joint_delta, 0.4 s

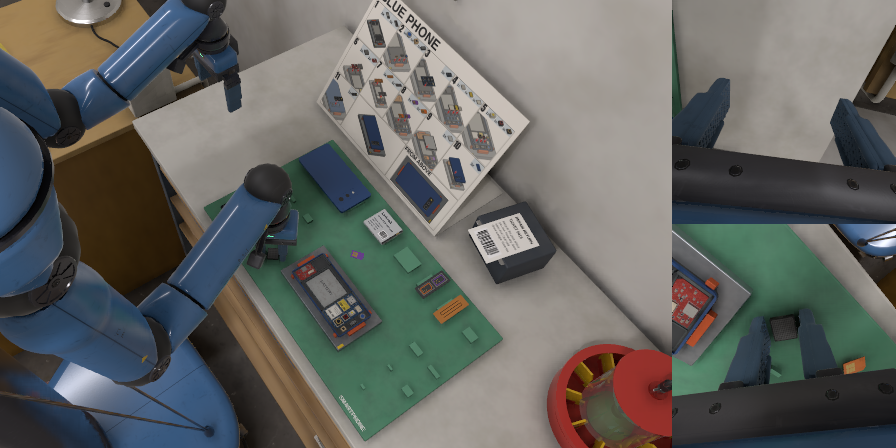R joints -19 0 99 0 -100 -30, 418 -101 23, 0 -1 -100, -76 65 0, 29. L joints 0 16 99 0 -114 0, 520 215 132, 1 0 -100, 0 100 0, 94. Torso joints 780. Base. Camera 125 -563 1069, 35 36 -86, 78 -63 6

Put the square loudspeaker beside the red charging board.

R501500498500502499494 B500500500
